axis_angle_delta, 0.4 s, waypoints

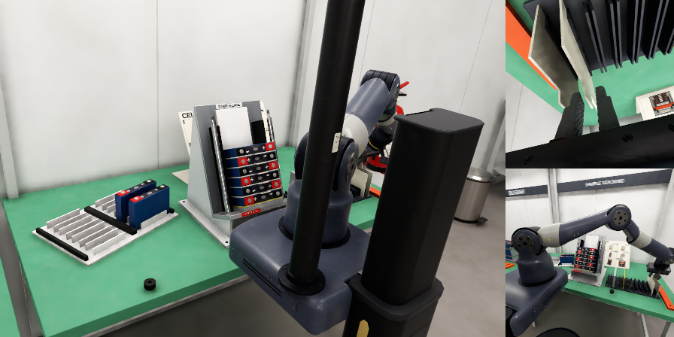R 425 -599 123, 55 -1 -84, 3 100 0, 18. Base. Camera -484 636 704, 71 -58 -40, -60 -80 8

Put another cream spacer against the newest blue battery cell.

position: 0.0 0.0 0.0; rotation: -0.45 0.89 0.01 0.4; gripper: 0.0
base: 0.0 -0.1 0.0
